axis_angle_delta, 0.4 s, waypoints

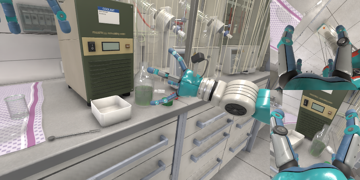R 468 -349 144, 93 34 10, 35 -84 -41, 126, tips 0 -89 113, 89 0 113, 0 89 113, -89 0 113. L 418 -12 274, 0 0 -100, 0 -100 0, 126, tips 0 73 123, 73 0 123, 0 -73 123, -73 0 123. Camera 154 -51 248, 79 -51 -33, -54 -84 0

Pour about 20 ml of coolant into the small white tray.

right position: 0.1 -0.2 -0.2; rotation: 0.69 0.27 -0.68 3.4; thumb: 0.0 0.0 0.0; index: 0.0 0.0 0.0; middle: 0.0 0.0 0.0; ring: 0.0 0.0 0.0
left position: 0.0 0.0 0.0
